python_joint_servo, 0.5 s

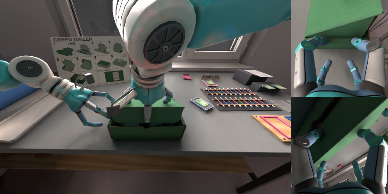R joints 81 21 -87 111 47 -90 111, 402 -5 860, 50 0 -86, 86 0 50, 97, tips 0 -56 123, 56 0 123, 0 55 123, -55 0 123. L joints 36 52 -53 102 93 -51 82, 411 139 796, 1 -71 -71, -70 -51 50, 64, tips 0 42 123, 41 0 122, 0 -36 123, -36 0 123. Torso joints 432. Base. Head 0 35. Camera 164 0 1042, 82 0 -57, 0 -100 0
right.servo_j([1.406, 0.358, -1.526, 1.942, 0.812, -1.563, 1.932])
right.gripper.move(0.097)
right.move_thumb(0.000, -0.056, 0.123)
right.move_index(0.056, 0.000, 0.123)
right.move_middle(0.000, 0.055, 0.123)
right.move_ring(-0.055, 0.000, 0.123)
left.servo_j([0.634, 0.900, -0.926, 1.777, 1.627, -0.885, 1.425])
left.gripper.move(0.064)
left.move_thumb(0.000, 0.042, 0.123)
left.move_index(0.041, 0.000, 0.122)
left.move_middle(0.000, -0.036, 0.123)
left.move_ring(-0.036, 0.000, 0.123)
torso.move(0.432)
base.move(0.000, 0.000, 0.000)
head.move(-0.001, 0.611)

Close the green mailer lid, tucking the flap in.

right.servo_j([1.397, 0.325, -1.604, 1.983, 0.680, -1.612, 2.037])
right.gripper.move(0.094)
right.move_thumb(0.000, -0.052, 0.124)
right.move_index(0.055, 0.000, 0.123)
right.move_ring(-0.054, 0.000, 0.123)
left.servo_j([0.638, 0.891, -0.945, 1.764, 1.605, -0.893, 1.434])
left.gripper.move(0.047)
left.move_thumb(0.000, 0.035, 0.122)
left.move_index(0.031, 0.000, 0.121)
left.move_middle(0.000, -0.030, 0.122)
left.move_ring(-0.031, 0.000, 0.122)
